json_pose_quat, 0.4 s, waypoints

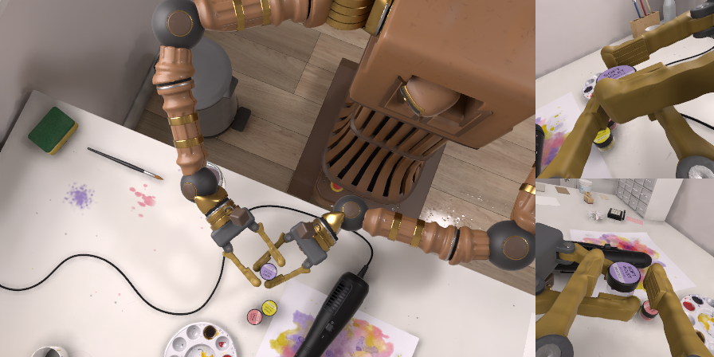R 566 -186 898, 47 87 -14, 88 -47 0, 44. L 575 -184 869, 84 -53 -8, -54 -84 0, 23. Camera 575 -179 1910, -17 -7 -98, -39 92 0
{"right": {"position": [0.566, -0.186, 0.898], "rotation": [0.337, -0.649, -0.386, -0.561], "gripper": 0.044}, "left": {"position": [0.575, -0.184, 0.869], "rotation": [0.189, 0.707, -0.205, 0.651], "gripper": 0.023}}

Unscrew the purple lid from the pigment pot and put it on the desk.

{"right": {"position": [0.565, -0.186, 0.902], "rotation": [0.218, -0.781, -0.439, -0.388]}, "left": {"position": [0.575, -0.183, 0.869], "rotation": [0.188, 0.706, -0.205, 0.651], "gripper": 0.000}}
